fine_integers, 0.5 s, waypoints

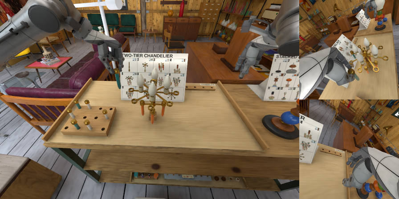R 562 -340 1113, 0 0 -100, 91 -42 0, 46, tips 13 19 134, 25 82 135, 7 82 135, -11 44 71. L 551 156 1115, -11 -9 -99, -70 71 1, 8, tips 16 -33 134, 18 -66 136, 7 -48 68, -11 -46 61. Base. Camera 138 3 1333, 74 3 -67, 4 -100 0
56211,-33976,111273,-26488,-16832,6,4635,1344,1943,13430,2543,8213,13517,688,8183,13502,-1087,4371,7100,55063,15582,111505,11429,-27817,714,814,1562,-3286,13440,1769,-6617,13589,708,-4823,6752,-1062,-4565,6074,0,0,0

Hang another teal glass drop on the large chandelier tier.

56216,-34088,111235,-26466,-16824,-15,4636,1391,1890,13456,2542,8219,13515,687,8180,13506,-1089,4329,7038,56236,10569,111078,11438,-27840,797,0,1710,-4812,13019,1903,-5144,13090,705,-4772,6788,-1058,-4488,6132,3,4,-2
